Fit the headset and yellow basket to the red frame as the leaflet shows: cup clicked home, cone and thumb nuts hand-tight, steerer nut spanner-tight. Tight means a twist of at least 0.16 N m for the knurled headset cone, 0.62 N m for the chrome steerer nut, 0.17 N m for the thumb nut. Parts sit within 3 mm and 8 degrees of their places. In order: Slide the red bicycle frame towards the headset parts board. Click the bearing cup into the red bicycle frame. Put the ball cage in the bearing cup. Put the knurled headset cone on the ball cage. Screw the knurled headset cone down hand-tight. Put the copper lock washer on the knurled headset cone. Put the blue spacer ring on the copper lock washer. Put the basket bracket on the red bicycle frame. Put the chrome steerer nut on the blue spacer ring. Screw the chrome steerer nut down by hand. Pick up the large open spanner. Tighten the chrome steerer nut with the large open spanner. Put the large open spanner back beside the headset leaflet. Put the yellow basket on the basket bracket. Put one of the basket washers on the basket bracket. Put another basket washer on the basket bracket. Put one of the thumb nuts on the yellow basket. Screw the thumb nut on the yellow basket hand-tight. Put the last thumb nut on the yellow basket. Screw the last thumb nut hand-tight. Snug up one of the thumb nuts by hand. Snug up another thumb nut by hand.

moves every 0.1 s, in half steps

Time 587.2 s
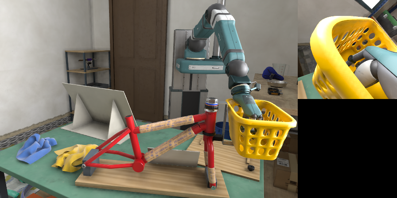C515 R583573423500600500505500400002t502534624i528556625m507545570e575465520

Ri495492497
Rt512508499i495492497
Rt511509498
Rt511510497i494491496
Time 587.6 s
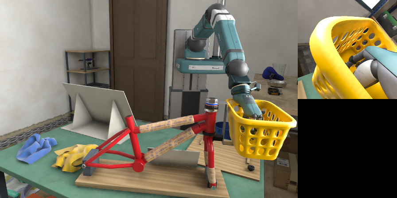C515 R583573423500600500505500400005t506531625i525558626m507545570e575465520

Rt512511496i494491495
Rt512512496i494490495
Rt511513496i496489496
Ri497488496
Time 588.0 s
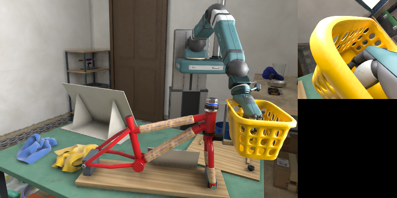C515 R583573422500600500505500400009t513529625i518561626m507545570e575465520

Rt503500500i497501500
Rt502497500i499503500
Rt501496500i500505500
Rt498497500i502504500
